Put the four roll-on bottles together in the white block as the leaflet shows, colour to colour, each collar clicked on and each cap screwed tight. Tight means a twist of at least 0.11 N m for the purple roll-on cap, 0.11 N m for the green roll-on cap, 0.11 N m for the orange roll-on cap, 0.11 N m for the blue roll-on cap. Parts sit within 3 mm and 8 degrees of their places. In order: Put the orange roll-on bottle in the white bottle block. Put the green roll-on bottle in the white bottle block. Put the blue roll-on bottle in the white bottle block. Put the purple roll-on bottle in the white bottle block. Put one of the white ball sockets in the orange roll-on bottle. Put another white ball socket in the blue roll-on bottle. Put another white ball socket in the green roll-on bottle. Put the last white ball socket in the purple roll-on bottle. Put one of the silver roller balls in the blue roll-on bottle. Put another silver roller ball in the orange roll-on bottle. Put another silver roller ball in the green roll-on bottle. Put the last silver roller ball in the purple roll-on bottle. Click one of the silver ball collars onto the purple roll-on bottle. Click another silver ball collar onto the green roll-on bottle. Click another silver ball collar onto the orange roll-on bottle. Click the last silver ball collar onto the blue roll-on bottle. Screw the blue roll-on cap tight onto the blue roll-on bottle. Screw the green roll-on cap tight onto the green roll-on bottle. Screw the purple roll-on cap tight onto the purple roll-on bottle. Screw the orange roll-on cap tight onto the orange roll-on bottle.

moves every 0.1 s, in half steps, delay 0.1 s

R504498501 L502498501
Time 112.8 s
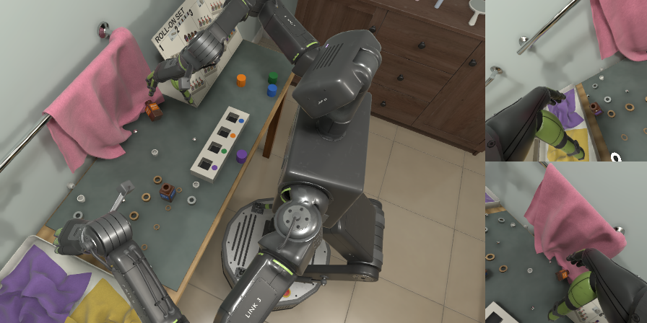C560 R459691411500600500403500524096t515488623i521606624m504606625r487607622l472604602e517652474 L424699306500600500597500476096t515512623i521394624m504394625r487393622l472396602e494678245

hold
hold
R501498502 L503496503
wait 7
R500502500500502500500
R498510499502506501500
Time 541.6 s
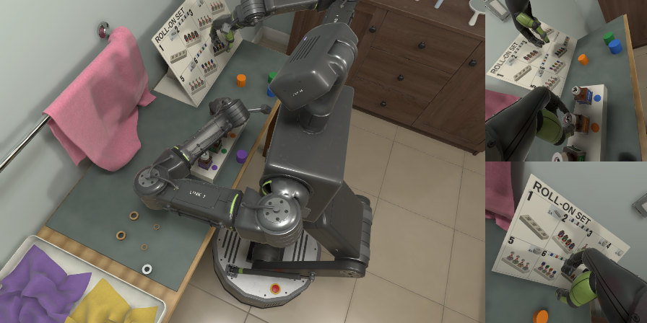C560 R493711487500600499422501563033t515523624i523571625m506571625r490541566l479539560e587660491 L497734422491600503526505404011t515472624i515436625m507456563r490457556l478458551e457692338

L500490500
hold
L499496498
hold
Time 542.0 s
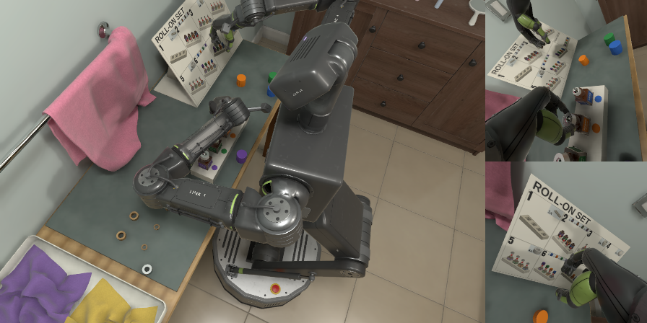C560 R493711487500600499422501563033t515523624i523571625m506571625r490541566l479539560e587660491 L497733422491600503526505404011t516472624i515437625m507456563r490457556l478458551e457691339

L501496498
hold
hold
hold
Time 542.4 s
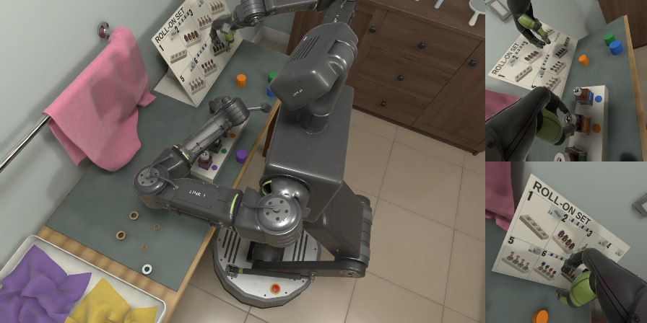C560 R493711487500600499422501563033t515523624i523571625m506571625r490541566l479539560e587660491 L497733422491600503526505404011t516472624i515437625m507456563r490457556l478458551e457691339

hold
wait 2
L501500496
L501502496
L501502498
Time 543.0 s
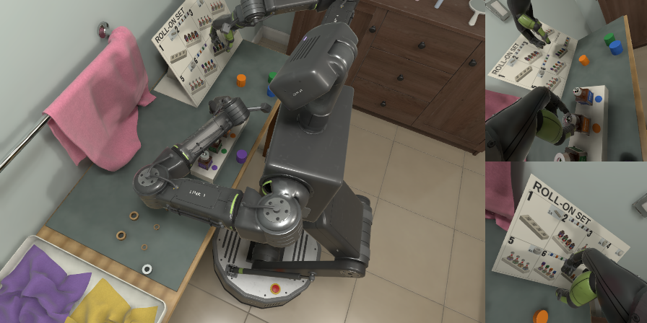C560 R493711487500600499422501563033t515523624i523571625m506571625r490541566l479539560e587660491 L497733422491600503526505404011t516472624i515437625m507456563r490457556l478458551e457691338

L501504498
L501504498
L501504498
L501502498
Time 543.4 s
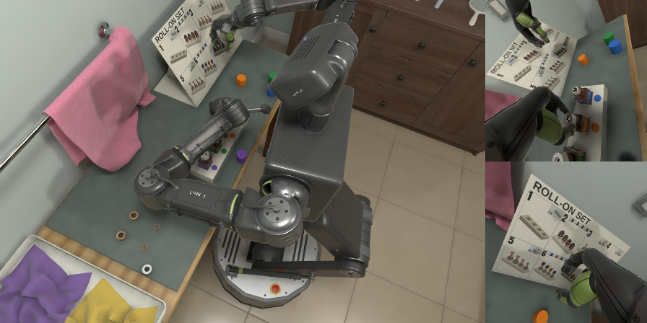C560 R493711487500600499422501563033t515523624i523571625m506571625r490541566l479539560e587660491 L497734422491600503526505404011t516472624i515437625m507456563r490457556l478458551e457692338

L501498498
hold
hold
hold
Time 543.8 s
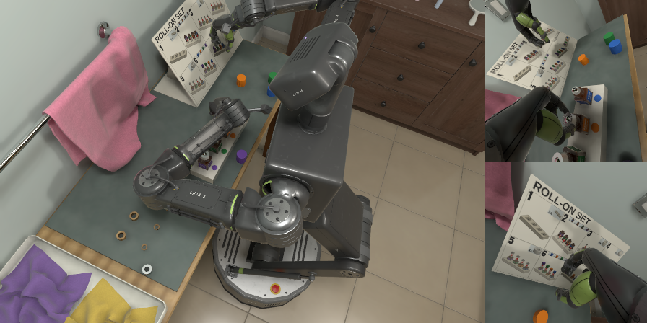C560 R493711487500600499422501563033t515523624i523571625m506571625r490541566l479539560e587660491 L497734422491600503526505404011t516472624i515437625m507456563r490457556l478458551e457692338

hold
hold
hold
hold
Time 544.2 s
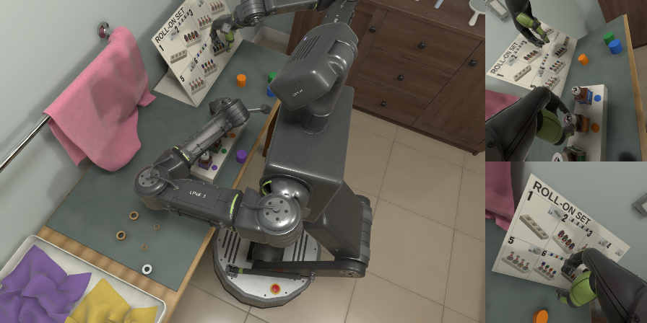C560 R493711487500600499422501563033t515523624i523571625m506571625r490541566l479539560e587660491 L497734422491600503526505404011t516472624i515437625m507456563r490457556l478458551e457692338

Lt502480494i503520493
Lt501491498i501509498
Lt500501500i500499500
Lt500502500i500497500
Lt500504500i500496500
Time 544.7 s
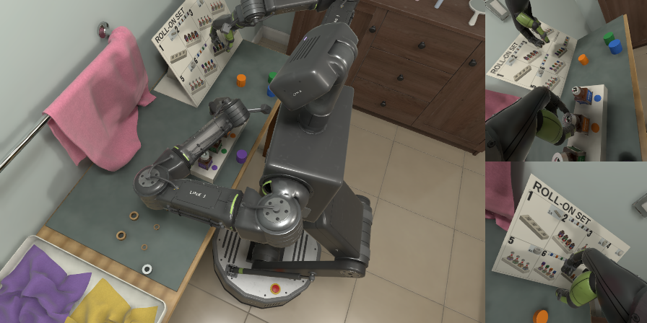C560 R493711487500600499422500563033t515523624i523571625m506571625r490541566l479539560e587660491 L497734422491600503526505404012t515473624i515436625m507456563r490457556l478458551e457692338

Lt500510500i500489500m500501504r500501502l500501501
Lt500511500m500501507r500500504l501502505
Lt500506500i500493500m499501508r500501504l500502503
Lm499500506r500502506l501502506
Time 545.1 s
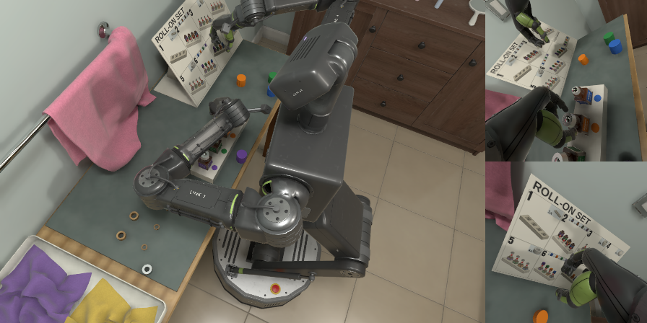C560 R493711487500600499422501563033t515523624i523571625m506571625r490541566l479539560e587660491 L497734422491600503526505404025t515481624i515426625m507457566r490458558l478459552e457692338

Lm499500505r500502505l500501504
Lr500500503
Lr500500502l500500502
Lr500500502
